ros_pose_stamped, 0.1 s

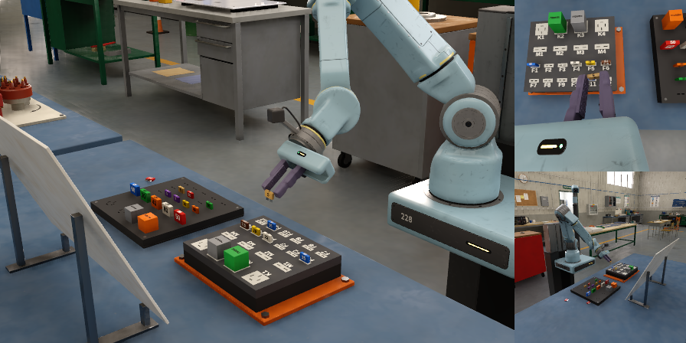R 550 -52 115, 83 3 -56, 11 -99 12, 18. Base. Camera 1204 792 537, -56 -75 -35, -80 60 -2
pose: {position: {x: 0.5498, y: -0.0519, z: 0.1154}, orientation: {x: 0.880, y: 0.078, z: 0.467, w: 0.026}}
gripper: {position: 0.0178}
base: {forward: 0.0000, left: 0.0000, turn_left: 0.000}

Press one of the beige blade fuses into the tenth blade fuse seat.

pose: {position: {x: 0.5554, y: -0.0162, z: 0.0968}, orientation: {x: 0.876, y: 0.017, z: 0.482, w: 0.005}}
gripper: {position: 0.0000}
base: {forward: 0.0000, left: 0.0002, turn_left: 0.000}
